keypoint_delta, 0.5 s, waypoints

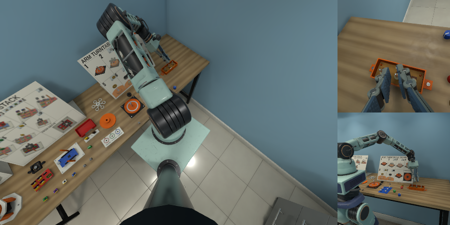R -12 648 682, 63 77 -15, -23 0 -97, 16. Base. Camera 734, 0 93 36, 100 0 0

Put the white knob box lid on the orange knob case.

R478494463510495552505495472
